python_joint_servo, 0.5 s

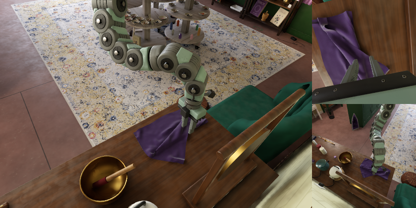R joints -28 4 14 24 28 -36 123, 552 124 83, 6 0 -100, 100 -2 6, 34. Torso joints 565. Base. Camera 854 -314 775, -52 43 -74, 59 80 5
arm.servo_j([-0.489, 0.075, 0.248, 0.427, 0.486, -0.623, 2.141])
arm.gripper.move(0.034)
torso.move(0.565)
base.move(0.000, 0.000, 0.000)

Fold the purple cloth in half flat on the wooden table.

arm.servo_j([-0.436, 0.130, 0.288, 0.331, 0.534, -0.580, 1.924])
